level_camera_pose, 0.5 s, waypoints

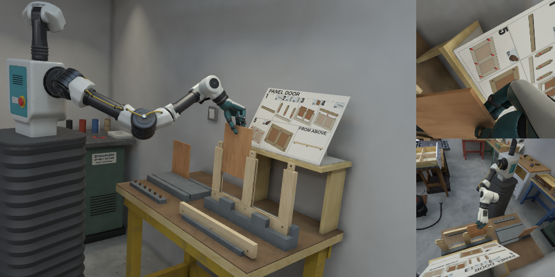R 142 231 1438, 29 89 -35, 78 -1 63, 2, tips 15 37 125, 24 54 125, 6 54 126, -10 43 56, -22 42 51. Base. Camera 607, 1 19 98, 100 -8 0
R535558609529589465578499563002t500500500i500500500m500500500r500500500l500500500 B500500500

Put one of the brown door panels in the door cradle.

R535578609529589466577499563000t501510497i499494498m500496498
